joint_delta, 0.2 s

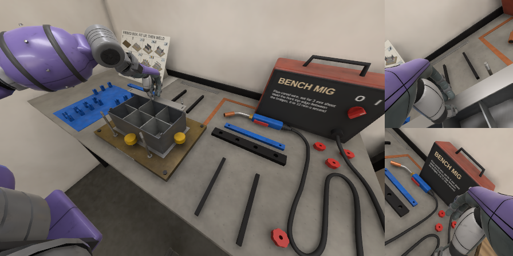R joints 108 67 -48 117 81 -88 30, 491 -250 255, -1 0 -100, 96 29 -1, 63, tips 15 7 124, 23 86 126, 6 86 125, -10 40 66. L joints 127 91 -91 117 70 -62 37, 484 402 156, 5 1 -100, -99 -10 -5, 14, tips 15 -32 124, 21 -59 125, 5 -63 125, -12 -54 120. Torso joints 375. Base. Camera 172 42 434, 60 36 -71, 52 -85 0

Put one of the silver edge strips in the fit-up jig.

R500500500500500500500499t500500500i500500500m500500500r499500500 L498500499501498502500486t504472488i499513495m500510496 B500500500
